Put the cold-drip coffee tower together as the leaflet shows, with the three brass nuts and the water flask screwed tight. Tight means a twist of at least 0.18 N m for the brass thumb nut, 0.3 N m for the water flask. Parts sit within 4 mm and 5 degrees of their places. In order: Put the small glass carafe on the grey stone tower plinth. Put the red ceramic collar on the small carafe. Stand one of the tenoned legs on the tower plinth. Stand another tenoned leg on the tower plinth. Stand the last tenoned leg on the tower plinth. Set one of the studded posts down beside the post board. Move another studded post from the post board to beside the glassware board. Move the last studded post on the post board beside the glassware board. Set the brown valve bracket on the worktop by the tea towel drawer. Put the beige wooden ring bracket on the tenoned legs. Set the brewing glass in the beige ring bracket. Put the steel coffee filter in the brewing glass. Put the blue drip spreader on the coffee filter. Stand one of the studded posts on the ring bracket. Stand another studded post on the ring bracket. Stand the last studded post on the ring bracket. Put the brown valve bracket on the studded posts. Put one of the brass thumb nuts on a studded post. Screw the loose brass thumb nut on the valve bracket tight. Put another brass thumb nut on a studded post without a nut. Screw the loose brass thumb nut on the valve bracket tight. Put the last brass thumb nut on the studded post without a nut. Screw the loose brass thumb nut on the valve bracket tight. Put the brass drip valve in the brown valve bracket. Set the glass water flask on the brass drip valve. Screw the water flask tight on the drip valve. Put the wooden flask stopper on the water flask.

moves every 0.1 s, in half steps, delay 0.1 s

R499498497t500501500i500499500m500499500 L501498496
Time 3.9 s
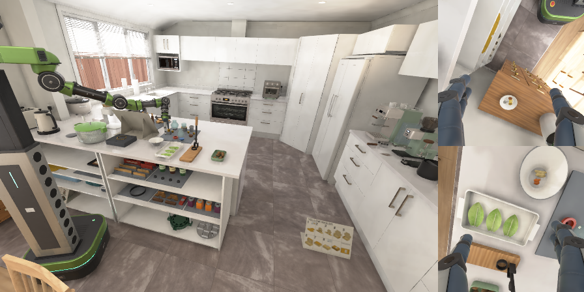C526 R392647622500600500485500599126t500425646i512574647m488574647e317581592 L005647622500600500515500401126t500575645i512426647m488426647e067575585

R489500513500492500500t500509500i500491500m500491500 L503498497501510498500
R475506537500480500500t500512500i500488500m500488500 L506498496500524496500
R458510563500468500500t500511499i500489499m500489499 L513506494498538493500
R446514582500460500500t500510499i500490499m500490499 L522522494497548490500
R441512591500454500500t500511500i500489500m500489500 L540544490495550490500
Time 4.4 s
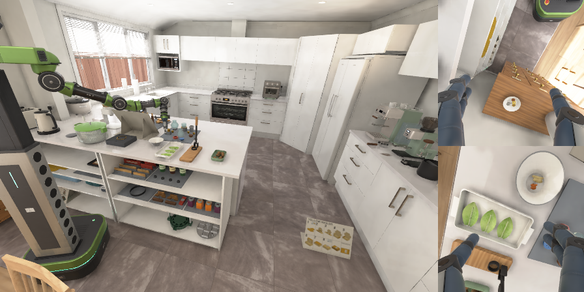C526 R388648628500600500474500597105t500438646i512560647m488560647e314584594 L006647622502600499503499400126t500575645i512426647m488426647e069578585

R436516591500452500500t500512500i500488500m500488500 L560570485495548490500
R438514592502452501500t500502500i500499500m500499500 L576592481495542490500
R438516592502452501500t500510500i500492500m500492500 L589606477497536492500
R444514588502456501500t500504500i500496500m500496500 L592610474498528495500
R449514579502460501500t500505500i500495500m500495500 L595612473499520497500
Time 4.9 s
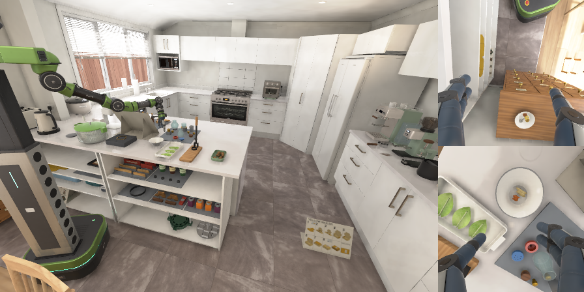C526 R377651646500600500445500584079t500452646i512548647m488548647e305589601 L018662620508600495473497404126t500575645i512426647m488426647e080598581

R462510558500470500500t500509500i500493500m500493500 L596610469501514498500
R476504534t500520498i500485499m500485499 L598608464502510501500
Rt500499500i500499500m500499500 L600606460502508501500
Ri500505500m500505500 L602602454501506503500
L605600453501504503500
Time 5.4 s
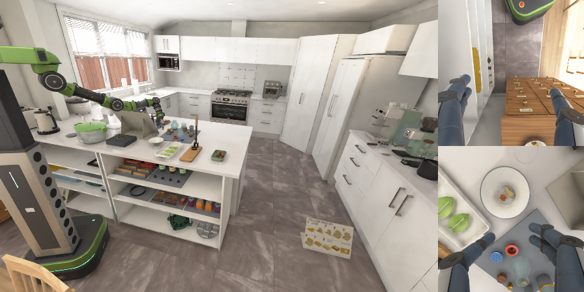C526 R371653656500600500433500574060t500462645i512539646m488539646e301589606 L037684613508600494464498407126t500575645i512426647m488426647e096617571

L605600453503502503500t500499500i500501500m500501500
L605598451502502505500t500491500i500509500m500509500
L606594449502502505500t500488500i500512500m500512500
L606588445502500505500t500489500i500511500m500511500
L607582441504500506500t500489500i500511500m500511500
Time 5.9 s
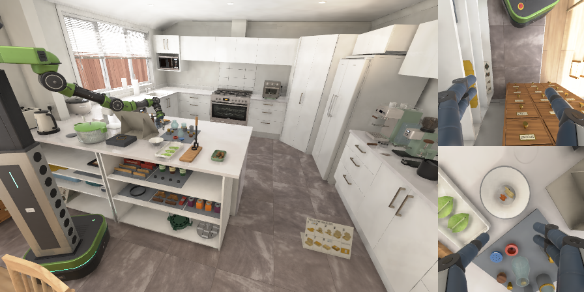C526 R371653656500600500433500574072t500455646i512544646m488544646e300589606 L058703604504600495463497407111t500565646i512437647m488437647e112629558

L610578438503500508500t500489500i500511500m500511500
L614574435503500508500t500489500i500511500m500511500
L617568432503500508500t500489500i500511500m500511500
L617560428503498508500t500489500i500511500m500511500
L617552421502498507500t500489500i500511500m500511500
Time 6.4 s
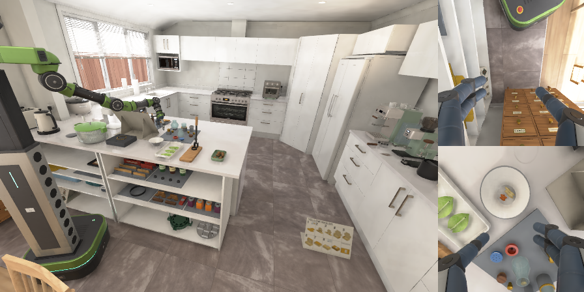C526 R371653656500600500433500574073t500455646i512544646m488544646e300589606 L080717592499600497463497407078t500548646i512453647m488453647e128635542

L617544415502498507500t500489500i500512500m500512500
L617534411502498505500t500489500i500512500m500512500
L615524406502496505500t500496500i500503500m500503500
L611514400501494503500t500490498i500507499m500507499
L605508393499490502500t500495500i500505500m500505500
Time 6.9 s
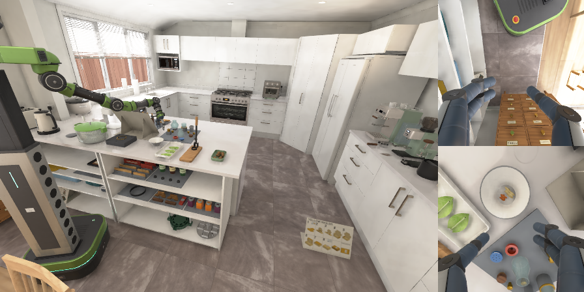C526 R371653656500600500433500574073t500455646i512544646m488544646e300589606 L102725576494600498465496406051t500534646i512467647m488467647e139636521

L600500389500486500500t500490498i500508499m500508499
L593490384501482498500t500480494i500517496m500517496
L586478381501478498500t500501500i500501500m500501500
L579468376501474496500i500496501m500496501
L571460373500470494500
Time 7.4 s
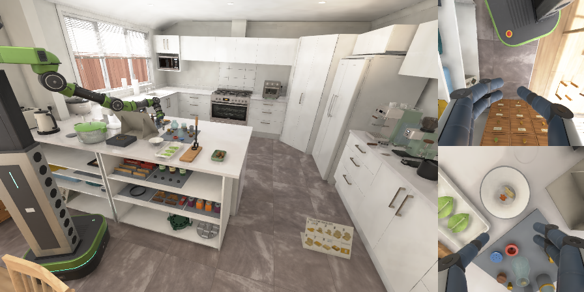C526 R371653656499600500433500574073t500455646i512544646m488544646e300589606 L121724554493600498475496403027t500522643i512478645m488478645e141631498

L567456369501464492500
L560450371503460493500
L554448373503456493500
L545450387505458493500i500499500m500499500
L536456403505462493500
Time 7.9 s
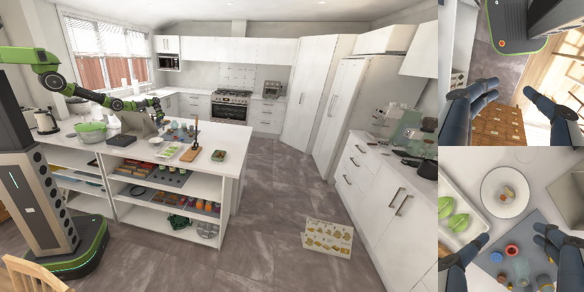C526 R371653656499600500433500574073t500455646i512544646m488544646e300589606 L134715530497600498500498400039t500529645i512473646m488473646e137619475

L526468429504472495500
L514480458501482496500
R498498499
hold
L499500497
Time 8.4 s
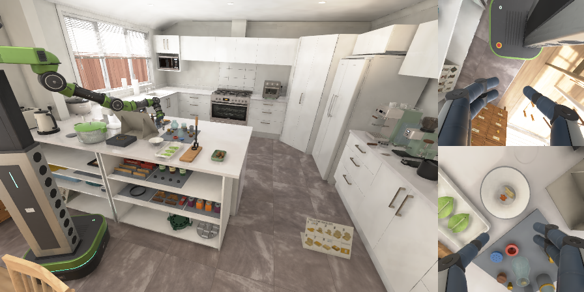C526 R371653656499600500433500574073t500455646i512544646m488544646e300589606 L138710519499600500515500401040t500529645i512472646m488472646e141609463

hold
hold
hold
R497496497
R498494495
hold
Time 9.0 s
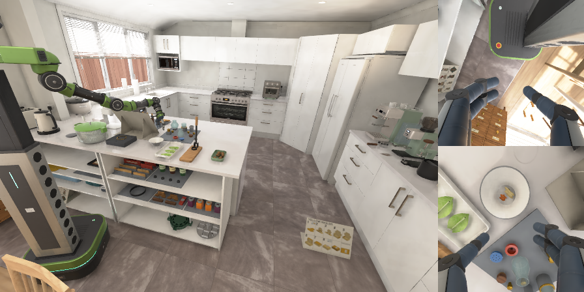C526 R371653656500600500433500574073t500455646i512544646m488544646e300589606 L138710519500600500516500401040t500529645i512472646m488472646e142609463

hold
hold
hold
R497498497 B499499500
B498495502
B495488504
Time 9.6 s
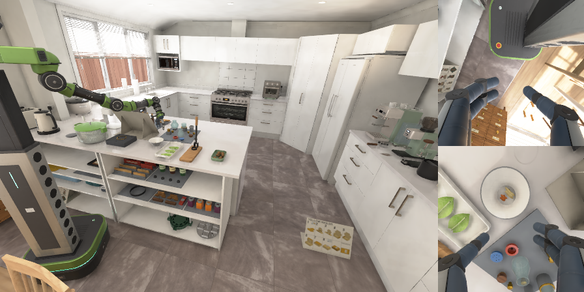C526 R371652656500600500433500574073t500455646i512544646m488544646e300590606 L138710519500600500515500401040t500529645i512472646m488472646e142609463

B491480507
L503498497 B487473509
R506502496502500501500 B485467512
B483461514
B480455516
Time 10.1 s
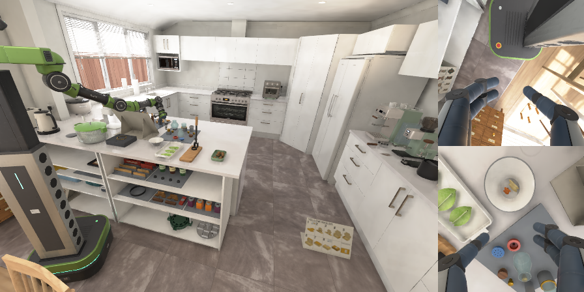C526 R378652657500600500431500572073t500455646i512544646m488544646e309590605 L149710514500600500518500402040t500529645i512472646m488472646e154609458

R498498499 B478450517
B476445519
B475442520
B473439522
B472437522
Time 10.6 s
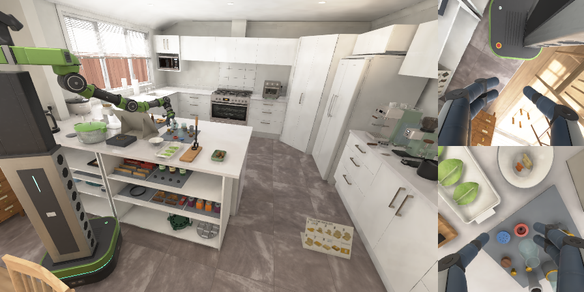C526 R396652662500600500426500567073t500455646i512544646m488544646e331590605 L177710504500600500524500403040t500529645i512472646m488472646e186609449

B471435523
B471434523
B471434523
B472435522
B473437522
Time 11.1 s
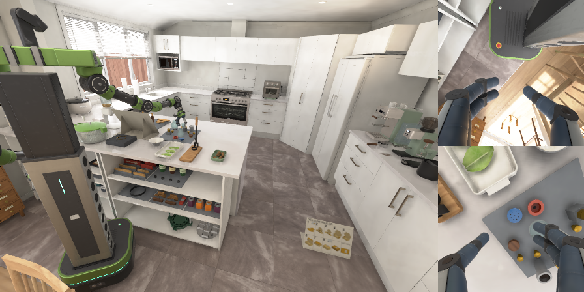C526 R420652669499600500421499561073t500455646i512544646m488544646e359590607 L214710494500600500532500405040t500529645i512472646m488472646e227609440

B474440521
B475444520
B476448519
B478452517
B481457515
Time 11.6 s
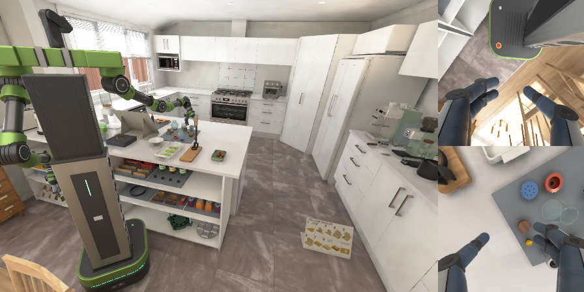C526 R440653678499600500417499555073t500455646i512544646m488544646e384591611 L248709488500600500539500408040t500529645i512472646m488472646e265609435

B484463513
B486469511
B489476508
B492483506
B496490504
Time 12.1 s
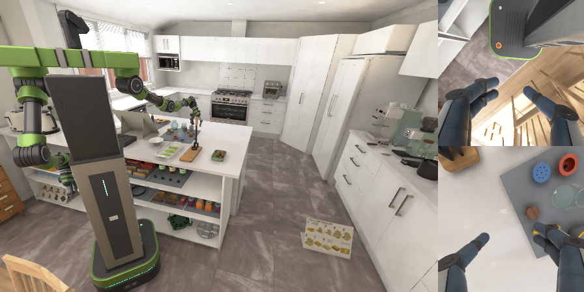C526 R452653683499600500414499552073t500455646i512544646m488544646e399591615 L269709485499600500543500410040t500529645i512472646m488472646e288609433

hold
hold
hold
hold
hold
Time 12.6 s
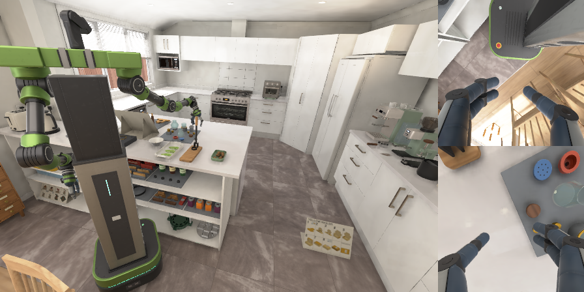C526 R453652684500600500414500551073t500455646i512544646m488544646e400591615 L271710485500600500544500410040t500529645i512472646m488472646e291609433

hold
hold
hold
hold
R465500506500486500500
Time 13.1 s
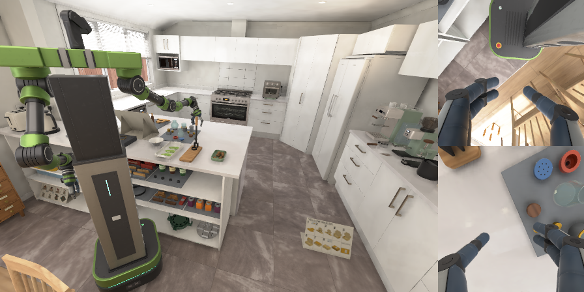C526 R454652684499600500414499551073t500455646i512544646m488544646e401590615 L271709485500600500544500410040t500529645i512472646m488472646e291609433

R433504517500472500500
R398508524500458500500
R379508530501452498500
R369506532501448498500
R364502534500448500500
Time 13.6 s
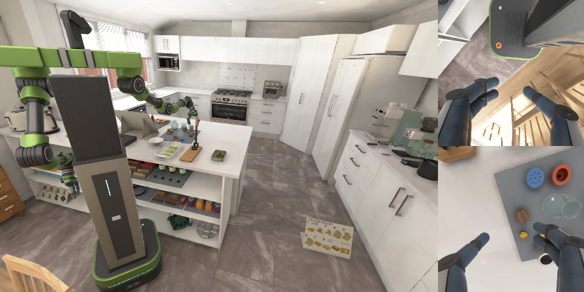C526 R441654688500600500406500535073t500455646i512544646m488544646e393598613 L271710485500600500544500410040t500529645i512472646m488472646e291609433

R359500537500446500500
R361502536500448500500
R385510530500452500500
R417518521500458500500
R448518512500470500500
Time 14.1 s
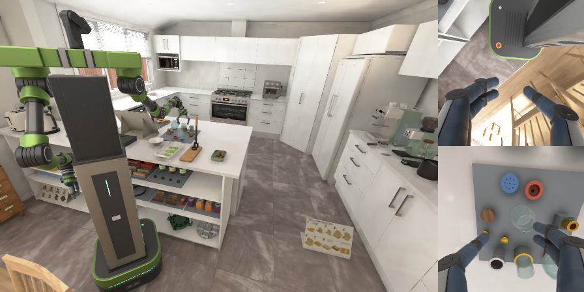C526 R415655695500600500400500500073t500455646i512544646m488544646e380605611 L271710485500600499544500410040t500529645i512472646m488472646e291609433

R468516505502478501500
R483510500
R490506498502492501500
hold
hold
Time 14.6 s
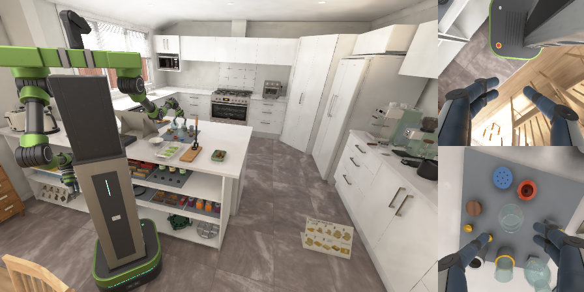C526 R408658697500600500401500485073t500455646i512544646m488544646e376608609 L271710485500600499544500410040t500529645i512472646m488472646e291609433

hold
hold
hold
R503520493
R504540491
R504558491497502501500
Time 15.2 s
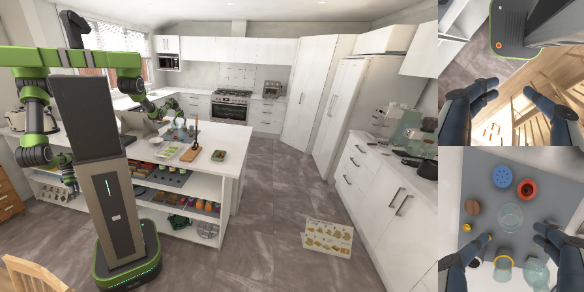C526 R408659697500600500401500484073t500455646i512544646m488544646e376608609 L271710485500600500544500410040t500529645i512472646m488472646e291609433

R501560496
R499554497
R497544497
R498528495
hold
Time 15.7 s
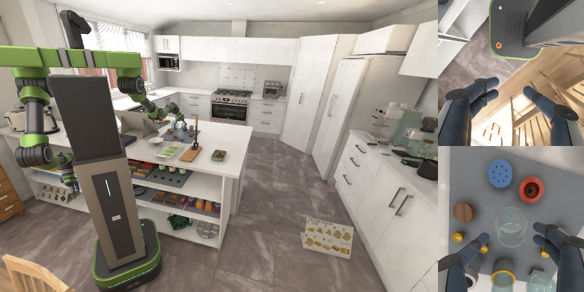C526 R408670697500600499401499485073t500455646i512544646m488544646e377607610 L271710485500600499544500410040t500529645i512472646m488472646e291609433

hold
Rt500504500i500496500m500496500
R499498497t500505500i500495500m500495500
Rt500505500i500495500m500495500
Rt500505500i500495500m500495500
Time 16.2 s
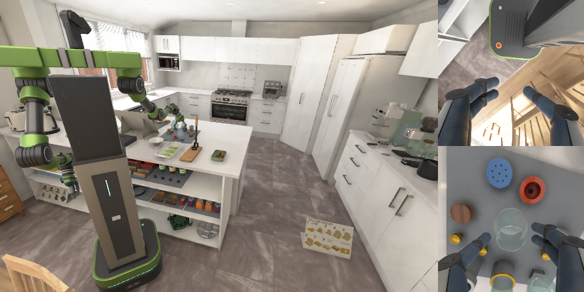C526 R408672696500600499401499485065t500458646i512541646m488541646e377608609 L271710485500600500544500410040t500529645i512472646m488472646e291609433

Rt500505500i500495500m500495500
Rt500505500i500495500m500495500
Rt500505500i500495500m500495500
Rt500505500i500495500m500495500
Rt500505500i500495500m500495500
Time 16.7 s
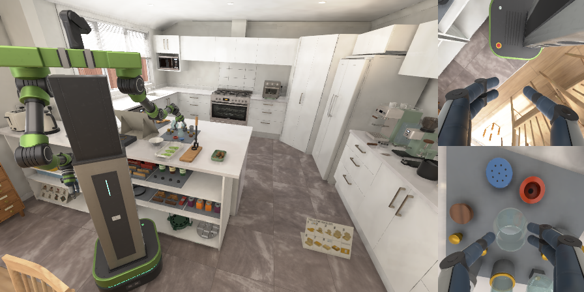C526 R408672697500600499401499485051t500466646i512534646m488534646e376608609 L271710485500600500544500410040t500529645i512472646m488472646e291609433

Rt500505500i500495500m500495500
Rt500505500i500495500m500495500
Rt500500499i500495500m500495500
Rt500499500i500495500m500495500
Rt500507498i500496499m500496499
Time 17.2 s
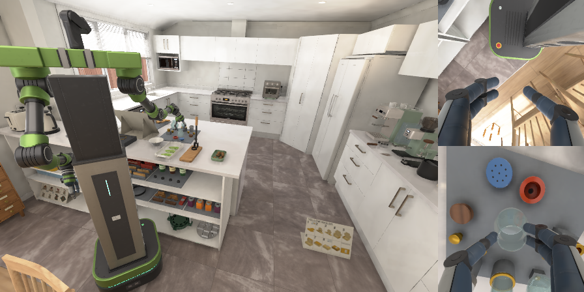C526 R408672697500600499401499485041t500470645i512528647m488528647e376608609 L271710485500600499544500410040t500529645i512472646m488472646e291609433

Rt500521494i500489497m500489497
Rt500531488i500481494m500481494
Rt500532487i500476492m500477492
Ri500475491m500475491
Ri500474491
hold
R499494497
R499482497
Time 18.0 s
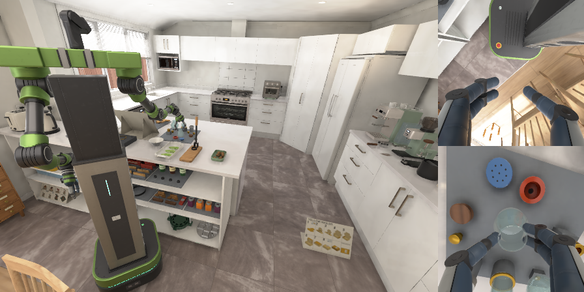C526 R408672697500600499401499485036t500474644i512527646m488526646e376608609 L271710485500600499544500410040t500529645i512472646m488472646e291609433

R501466498
R501454498
R500452496
R500462496
hold
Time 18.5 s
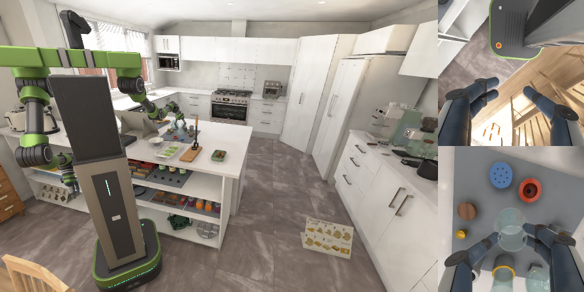C526 R408666697500600499401500485036t500474644i512527646m488526646e377608609 L271710485500600499544500410040t500529645i512472646m488472646e291609433

hold
R499494497
hold
hold
R487474480500490500500
R470452460500480500500
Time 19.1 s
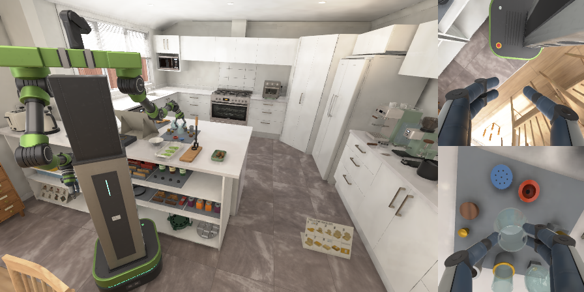C526 R408664697500600499401499485036t500474644i512527646m488526646e377608609 L271710485500600499544500410040t500529645i512472646m488472646e291609433

R447440434500472500500
R425442412500466500500
R409456398500466500500
R400468394500466500500
R396476392498468499500
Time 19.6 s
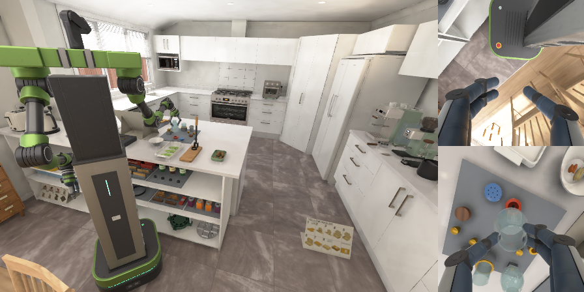C526 R396655683500600500406500466036t500474644i512527646m488526646e372619597 L271710485500600499544500410040t500529645i512472646m488472646e291609433

R391482395498470499500
R387486399498470499500
R383490404498472499500
R378490411497474501500
R372492417497474501500
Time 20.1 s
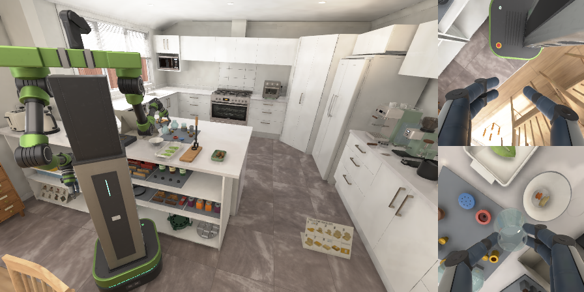C526 R375652664501600500414501448036t500474644i512527646m488526646e364630578 L271710485500600499544500410040t500529645i512472646m488472646e291609433

R367490422499476502500
R363490427500476500500t500529488
R360490434500478500500
R359494442498478499500
R356496452497480501500
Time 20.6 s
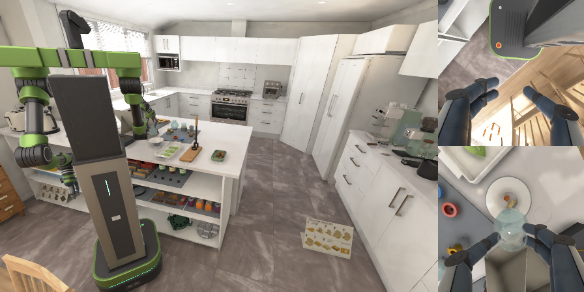C526 R349650650502600500424501435036t500474644i512527646m488526646e358633566 L271710485500600500544500410040t500529645i512472646m488472646e291609433

R355498460497482501500
R352498467499482502500
R351498475499484502500
R353498485499486502500
R354498494499488502500
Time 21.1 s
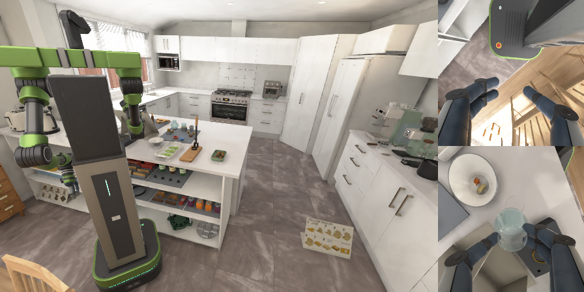C526 R320650643502600499432501426036t500474644i512527646m488526646e351632566 L271710485500600500544500410040t500529645i512472646m488472646e291609433

R353500507499488504500
R353504517499490504500
R359510526499490504500
R367514531499492504500
R392516528499492504500
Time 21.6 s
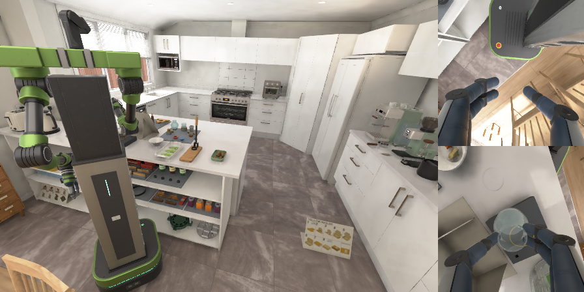C526 R292651646501600498438499422036t500474644i512527646m488526646e337627574 L271710485500600500544500410040t500529645i512472646m488472646e291609433

R420516524
R448514516499496502500
R468510511
R483508504
R490504503
